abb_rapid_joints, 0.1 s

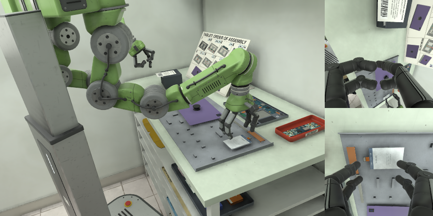R joints 44 -22 79 59 110 159 -90, 359 -466 49, -1 1 -100, -91 40 1, 75, tips 19 -45 147, 18 45 147, -18 45 147, -18 -45 147. L joints 4 -26 78 89 132 163 -94, 470 131 179, 35 -34 -87, 75 -45 48, 0, tips 0 0 147, 18 -11 108, -18 -11 108, -18 11 109. Torso joints 668. Base. Camera -306 -848 540, 58 68 -45, 72 -68 -12
T_ROB_R: MoveAbsJ [44.1,-21.7,79.3,58.6,110.3,159.3,-90.1], vmax, fine, tool0;
T_ROB_R: g_MoveTo 74.5;
T_ROB_R: Set_thumb [18.5,-45.2,146.5];
T_ROB_R: Set_index [18.4,45.3,146.6];
T_ROB_R: Set_middle [-18.4,45.1,146.7];
T_ROB_R: Set_ring [-18.4,-45.3,146.6];
T_ROB_L: MoveAbsJ [3.9,-26.2,77.7,88.8,131.6,162.5,-93.8], vmax, fine, tool0;
T_ROB_L: g_MoveTo 0.0;
T_ROB_L: Set_thumb [-0.1,-0.3,147.1];
T_ROB_L: Set_index [18.4,-11.1,108.5];
T_ROB_L: Set_middle [-18.4,-11.0,108.2];
T_ROB_L: Set_ring [-18.4,11.0,108.6];
Set_torso [668.4];
Set_base [0.0,0.0,0.0];

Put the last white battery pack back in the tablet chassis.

T_ROB_R: MoveAbsJ [46.8,-23.4,78.7,60.1,111.3,157.6,-91.6], vmax, fine, tool0;
T_ROB_R: Set_thumb [18.5,-45.4,146.5];
T_ROB_R: Set_index [18.4,45.6,146.6];
T_ROB_R: Set_middle [-18.4,45.0,146.7];
T_ROB_R: Set_ring [-18.4,-46.0,146.6];
T_ROB_L: MoveAbsJ [3.9,-26.1,77.6,88.8,131.6,162.5,-93.8], vmax, fine, tool0;
T_ROB_L: Set_thumb [-0.2,-0.3,147.1];
T_ROB_L: Set_index [18.4,-11.5,108.4];
T_ROB_L: Set_middle [-18.4,-10.8,107.9];
T_ROB_L: Set_ring [-18.4,11.1,108.8];
Set_base [0.1,0.0,0.0];
